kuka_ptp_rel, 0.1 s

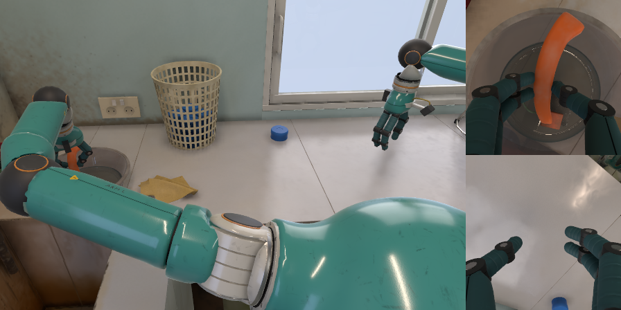R joints 127 74 -82 98 109 -95 -73, 515 -225 1005, 0 1 -100, -57 82 0, 54, tips 0 -36 146, 12 35 147, -12 35 147. L joints 84 101 -61 67 -83 72 -72, 539 656 945, 31 15 -94, 46 -89 1, 18, tips 0 18 145, 12 -17 146, -12 -18 146. Torso joints 392. Camera -231 260 1467, 83 -6 -55, -7 -100 0

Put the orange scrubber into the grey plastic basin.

R: GRIP(55.4)
L: GRIP(19.6)
L: SET_thumb({thumb_x 0.0, thumb_y 4.2, thumb_z 1.0})
L: SET_index({index_x 0.0, index_y -3.2, index_z 0.6})
L: SET_middle({middle_x 0.0, middle_y -3.2, middle_z 0.6})
